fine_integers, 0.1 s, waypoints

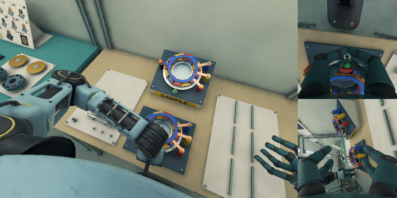R 364 -288 1065, 53 80 -26, -14 -22 -97, 69, tips 19 -43 131, 19 43 131, -19 42 131, -19 -42 131. L 221 60 959, 0 0 -100, -11 99 0, 0, tips 19 9 129, 19 -6 128, -19 -13 130, -19 14 130. Base. Camera 118 25 1530, 51 21 -83, 38 -93 0
36447,-28827,106496,-17756,5365,-4113,6920,1858,-4288,13070,1857,4251,13091,-1857,4249,13112,-1857,-4241,13092,22093,6029,95914,-1797,31347,65,0,1870,877,12879,1857,-632,12786,-1857,-1292,13010,-1857,1377,13031,0,0,0

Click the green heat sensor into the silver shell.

36461,-28728,106518,-17765,5375,-4111,6946,1858,-4263,13069,1857,4247,13088,-1857,4250,13110,-1857,-4278,13091,22024,6069,95438,-2032,31390,69,0,1871,870,12911,1857,-623,12769,-1857,-561,12760,-1857,714,12796,3,-48,0
